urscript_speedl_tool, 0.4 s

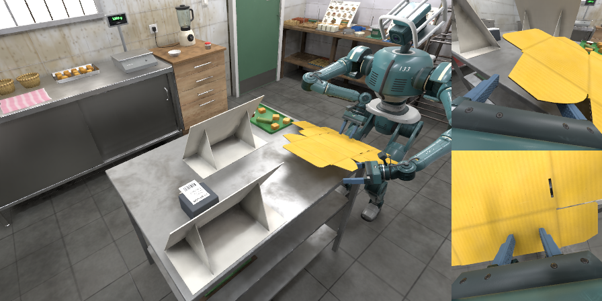R 614 827 1196, -40 86 -31, -63 -1 78, 50. L 458 756 807, -91 28 30, 36 17 92, 109. Base. Camera 1634, -4 60 80, 100 6 0

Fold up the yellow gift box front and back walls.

speedl(in_tool([0.046, 0.001, -0.081, 0.00, 0.04, 0.00]), a=5) # right
rq_move(139) # right
speedl(in_tool([0.008, 0.018, 0.049, -0.07, 0.09, -0.06]), a=5) # left
rq_move(1) # left
set_base([0.000, 0.000, 0.000])
